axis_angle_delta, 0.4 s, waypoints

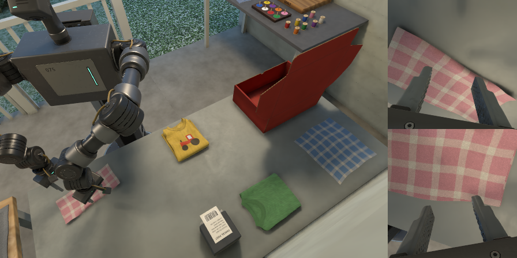R 452 -117 869, 10 14 -99, 84 -55 0, 50. L 518 21 868, -11 -13 -99, 84 -55 -2, 53. Base. Camera 891 436 1777, -58 3 -82, 12 99 -5

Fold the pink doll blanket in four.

right position: -2.6 2.4 -0.7; rotation: 0.11 -0.06 -0.99 18.1
left position: 0.1 -4.0 -0.7; rotation: -0.13 0.06 -0.99 18.4; gripper: 5.0
base: 0.0 0.0 0.0
